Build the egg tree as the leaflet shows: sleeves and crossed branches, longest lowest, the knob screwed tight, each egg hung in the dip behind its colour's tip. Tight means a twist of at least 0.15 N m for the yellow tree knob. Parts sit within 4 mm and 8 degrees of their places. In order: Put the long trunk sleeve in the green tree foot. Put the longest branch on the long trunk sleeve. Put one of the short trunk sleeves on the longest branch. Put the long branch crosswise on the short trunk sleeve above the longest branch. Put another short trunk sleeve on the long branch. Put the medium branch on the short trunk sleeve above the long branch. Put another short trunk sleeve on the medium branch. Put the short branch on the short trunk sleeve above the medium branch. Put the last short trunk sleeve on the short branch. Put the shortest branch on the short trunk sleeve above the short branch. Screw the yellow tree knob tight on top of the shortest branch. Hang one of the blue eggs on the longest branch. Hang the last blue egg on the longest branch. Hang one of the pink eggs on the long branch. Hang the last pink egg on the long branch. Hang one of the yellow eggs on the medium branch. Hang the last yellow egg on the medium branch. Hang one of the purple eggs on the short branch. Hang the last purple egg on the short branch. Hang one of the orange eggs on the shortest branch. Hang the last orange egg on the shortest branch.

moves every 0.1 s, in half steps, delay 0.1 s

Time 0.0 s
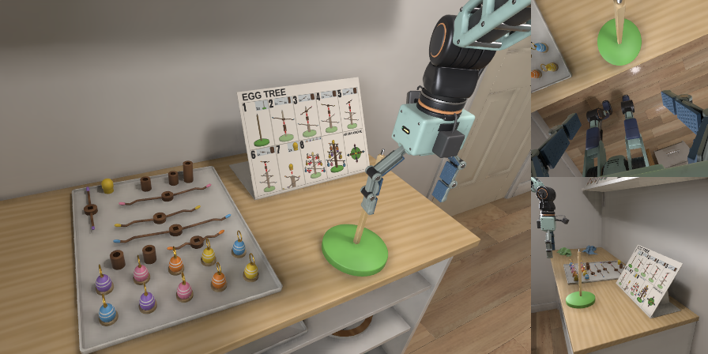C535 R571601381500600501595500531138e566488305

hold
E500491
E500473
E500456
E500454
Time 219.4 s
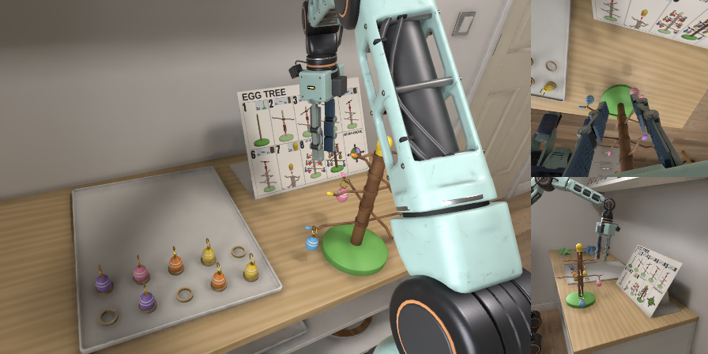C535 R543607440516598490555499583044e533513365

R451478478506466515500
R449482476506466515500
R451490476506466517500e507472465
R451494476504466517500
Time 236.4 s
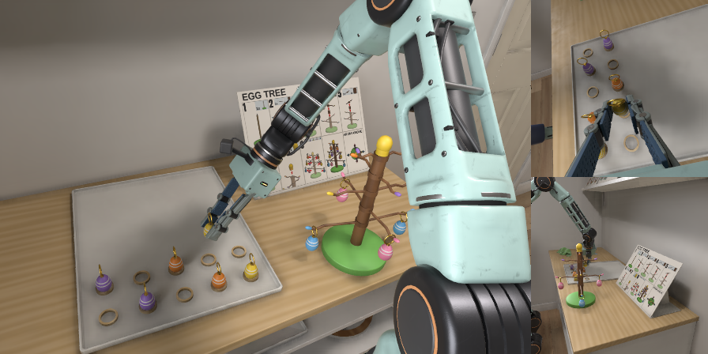C535 R485637404446581477459499591027e546516370

R554420545498500500500
R565432554498502500500
R570442559
R574446562500502502500
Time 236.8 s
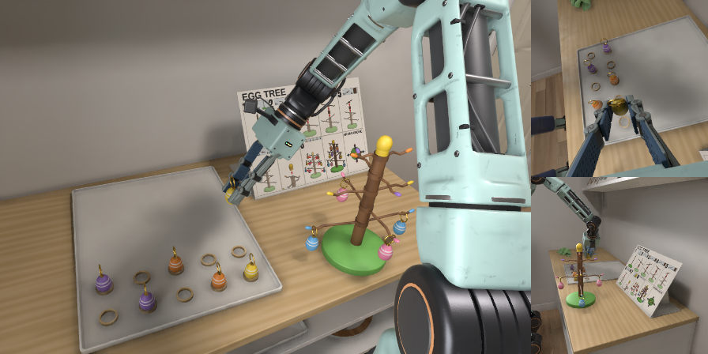C535 R497620413446581477460500592027e551509364

R575448564
R576450562500502500500
R576448562500504500500
R574450560
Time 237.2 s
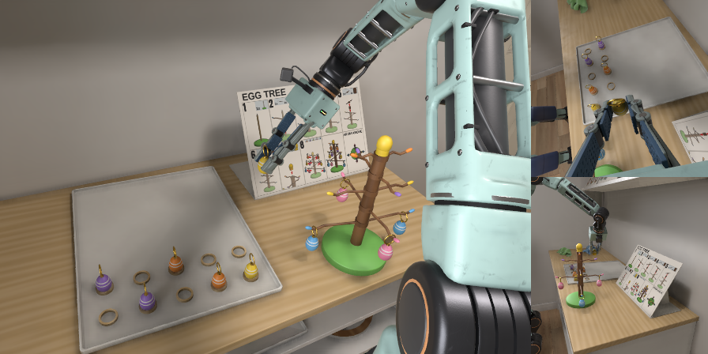C535 R513608427446581478462500592027e557510365

R580452557500502500500
R585458551500502500500
R592466544500504500500
R598474537
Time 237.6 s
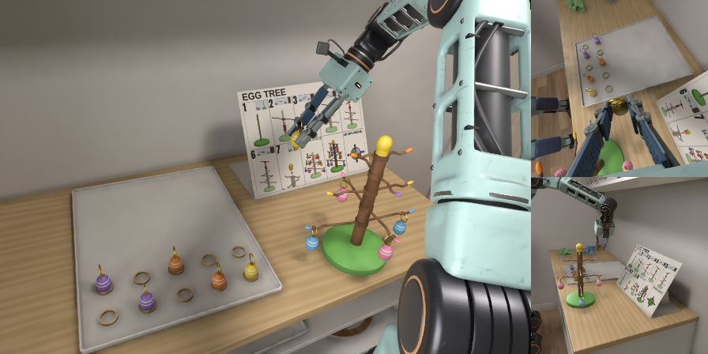C535 R531598438446581479464500593027e563515369

R603482528500504502500e535532520
R605490516e538530514
R607500504500502500500
R610510494500502500500
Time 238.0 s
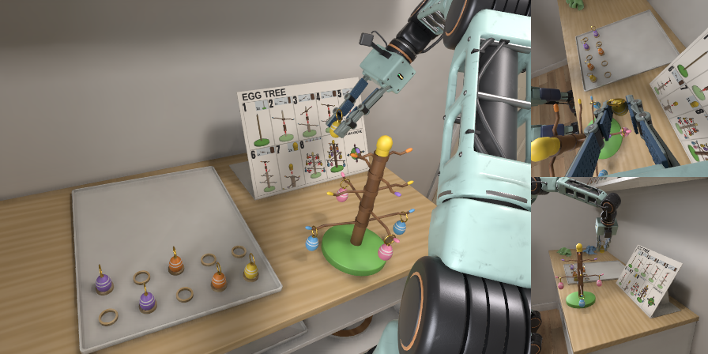C535 R554594443444581480466500594027e572521373

R605520486500504500500
R603526477
R603530473
R600532471500502500500
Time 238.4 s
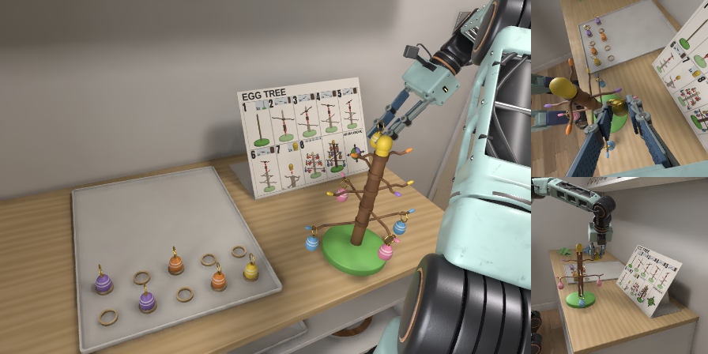C535 R577599439444581481468500595027e583526372

R600532469
R596532468500502498500
R583538472500502498500
R563546473500502500500
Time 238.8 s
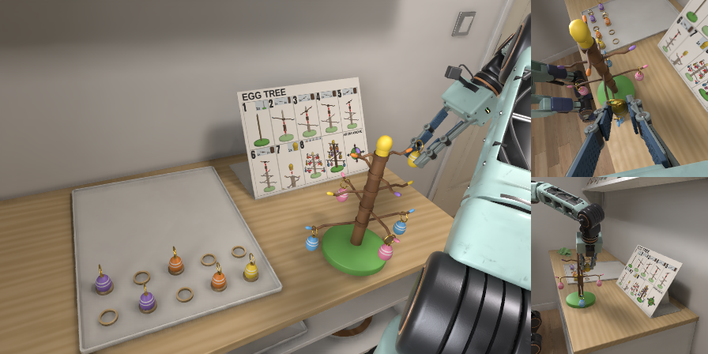C535 R598606432444581482469500595027e593531371

R530556474
R499562478
R476560482
R472548488
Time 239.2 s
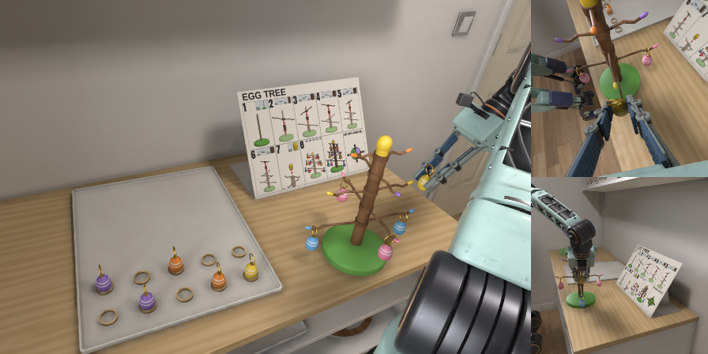C535 R603618427443580482470500595027e598534369

R481526493
hold
hold
hold
R490502500500494500500
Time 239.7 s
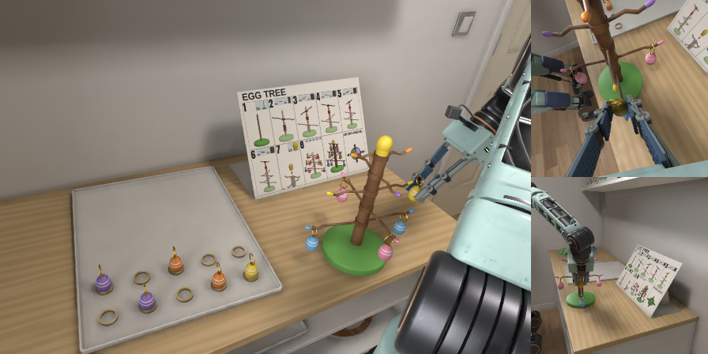C535 R600623425444581482470500595027e597532369

R478506499500486500500
R466512495498488500500
R461516490498494500500e475486504
R465516489500498500500
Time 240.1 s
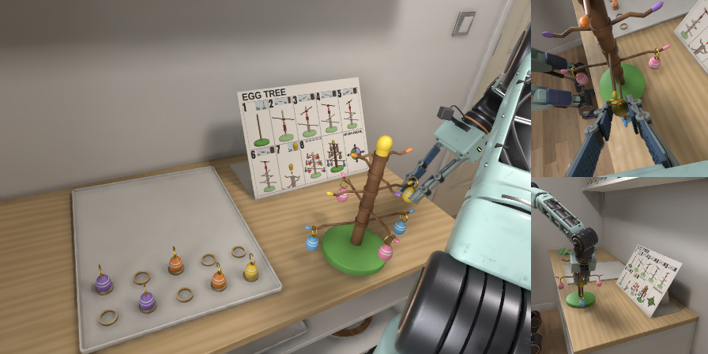C535 R597624425445581479464500593027e595532371

R475516492
R488510496
R496502497
hold
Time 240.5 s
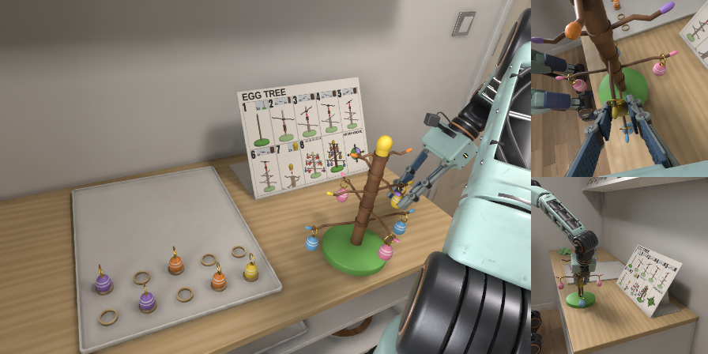C535 R590628423445581478463500593027e592530371

R500500500
R500500500500500500516
R500500500
hold
